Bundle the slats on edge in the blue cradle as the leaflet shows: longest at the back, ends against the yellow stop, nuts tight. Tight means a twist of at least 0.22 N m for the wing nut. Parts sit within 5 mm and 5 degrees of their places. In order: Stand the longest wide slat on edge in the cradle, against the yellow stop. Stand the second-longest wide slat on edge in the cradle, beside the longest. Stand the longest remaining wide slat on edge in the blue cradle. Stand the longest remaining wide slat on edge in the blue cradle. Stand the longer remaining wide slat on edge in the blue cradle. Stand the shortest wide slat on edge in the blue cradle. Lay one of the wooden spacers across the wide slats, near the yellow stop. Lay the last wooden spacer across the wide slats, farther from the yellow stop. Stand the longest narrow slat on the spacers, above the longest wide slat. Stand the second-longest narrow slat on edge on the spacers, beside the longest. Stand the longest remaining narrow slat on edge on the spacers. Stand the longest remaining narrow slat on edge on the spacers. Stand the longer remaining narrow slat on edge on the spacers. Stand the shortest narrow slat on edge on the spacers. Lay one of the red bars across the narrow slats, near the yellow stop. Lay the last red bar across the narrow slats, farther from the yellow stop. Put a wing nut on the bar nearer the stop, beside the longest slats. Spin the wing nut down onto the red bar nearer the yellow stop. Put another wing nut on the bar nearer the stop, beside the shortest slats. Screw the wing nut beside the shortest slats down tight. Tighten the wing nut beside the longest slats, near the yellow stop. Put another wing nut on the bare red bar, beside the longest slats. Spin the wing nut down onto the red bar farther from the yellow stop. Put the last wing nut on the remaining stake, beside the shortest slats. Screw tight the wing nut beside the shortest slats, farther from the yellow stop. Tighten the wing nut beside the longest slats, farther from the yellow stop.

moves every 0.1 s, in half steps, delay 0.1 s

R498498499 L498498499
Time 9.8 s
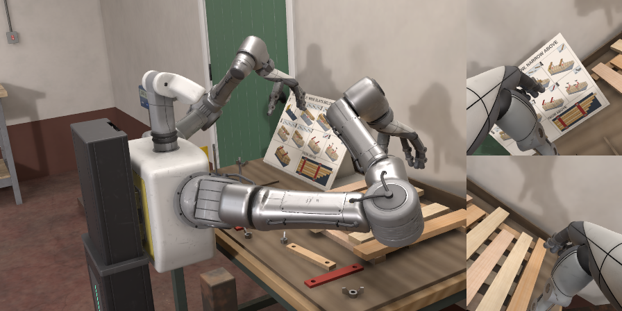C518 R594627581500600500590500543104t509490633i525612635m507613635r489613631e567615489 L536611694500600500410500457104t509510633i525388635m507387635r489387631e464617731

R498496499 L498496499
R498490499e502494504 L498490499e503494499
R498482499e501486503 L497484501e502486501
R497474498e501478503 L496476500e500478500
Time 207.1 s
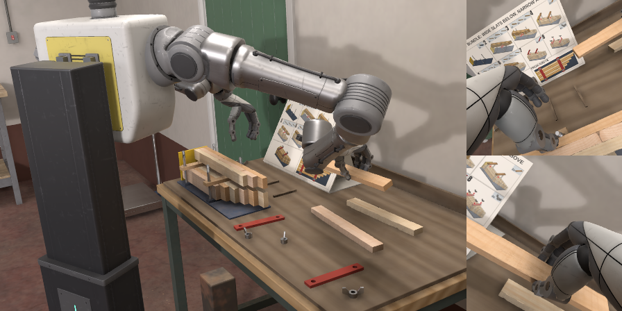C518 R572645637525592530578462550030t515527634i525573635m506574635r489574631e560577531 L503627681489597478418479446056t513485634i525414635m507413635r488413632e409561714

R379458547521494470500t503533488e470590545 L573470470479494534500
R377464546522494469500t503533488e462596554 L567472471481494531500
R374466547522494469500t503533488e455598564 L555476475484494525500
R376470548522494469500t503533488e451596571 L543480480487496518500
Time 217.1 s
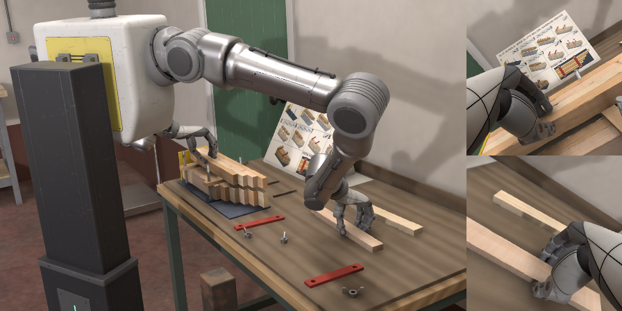C518 R568675597496599509591500541031t515527634i525574635m507574635r489574631e556568515 L468648696536593506417536458018t516467633i524434635m507433635r488434631e343596698

R498492499t503534488i498481494m499489497 L496470495t498509500i500490500m500490500r500489500
R498470499t503533488r500494498 L507452493498498503500t498511500i500488500m500489500r500488500
R495446504t503533488 L526438488494496510500t498511500i500488500m500489500r501488500
R482432522504498493500t503533488 L558442479485494524500t498510500i500489500m500489500r501489500e606442568
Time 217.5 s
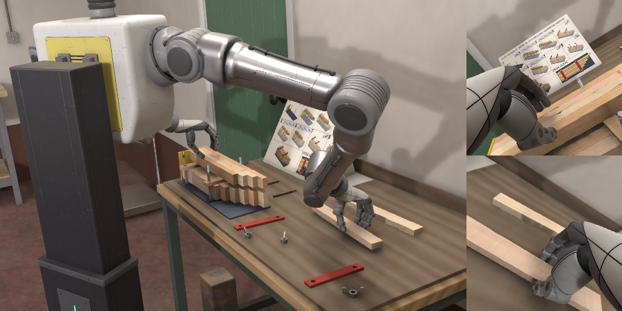C518 R568670597496599509592499540030t515528634i524574635m506574635r489574631e557564514 L470639694534594505416532456042t514479633i525420635m507421635r488420631e346591703

R463428545509496485500t503533488r500495499 L588454468478494536500e659432573
R444428567515494476500t503533488 L604460461473492544500r500496500
R428426585519492469500t503533488e496562528 L608458459473492547500
R419426593521490466500t503533488e492586540 L606458458473492547500
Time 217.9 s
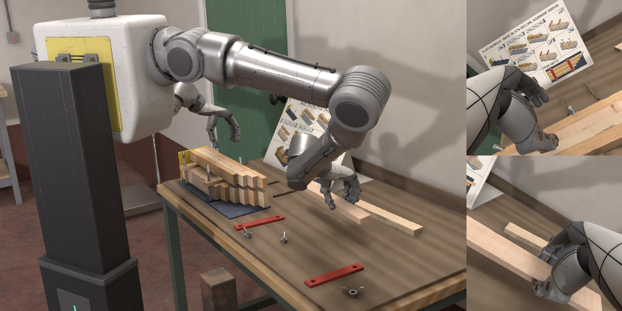C518 R559655610511598519588481543030t515528634i524574635m506574635r489574631e557569517 L490631687506599488414499448056t513485634i524414635m507413635r489413631e382577715

R415428595522490464500t503533488e487602555 L605458459474490545500
R414434597523488463500t503533488e478612569 L605460459473490544500
R413440602525488459500t502533488e472614584 L602460460474490542500
R412446603526488458500t502533488e465612598 L591466463477492537500
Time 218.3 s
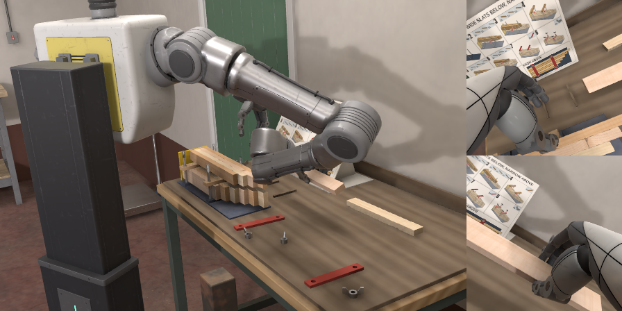C518 R543641631534587535576452544030t515528634i524574635m506574635r489574631e553590530 L511623678476592468425462447056t513485634i524414635m507413635r489413631e418562710

R411452605527488456500t502533488e461600608 L577472468481494531500
R413458602526488458500t502533488e460584610 L553480476485496521500
R420462591524488461500t502533488e464560600 L530484486493496512500
R438472570519490469500t502533488e473538577 L511492493497498505500
